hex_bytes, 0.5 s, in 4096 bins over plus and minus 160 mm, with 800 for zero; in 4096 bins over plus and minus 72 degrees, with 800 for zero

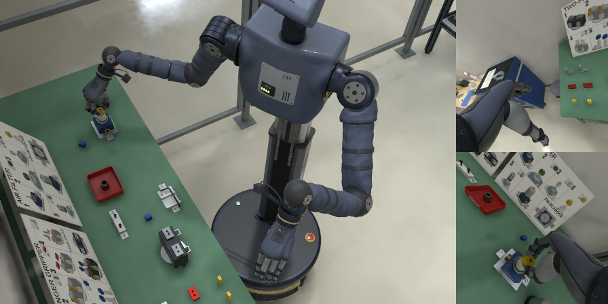R -451 1549 1351, 0 100 0, -71 0 -70, 18, tips 15 30 124, 24 62 125, 6 63 126, -10 40 60, -21 40 55. L 141 1354 652, 0 100 0, 48 0 88, 96, tips 15 12 123, 21 -106 124, 4 -106 125, -13 -107 122, -28 -104 102. Base. Camera 1658, 2 80 60, 100 -2 0

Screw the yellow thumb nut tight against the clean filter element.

7F780280C801808E07F958008008008008008008008008008018067F07FB8107E1800800800800800800000800800800800800800800800800800800800800800800800800800
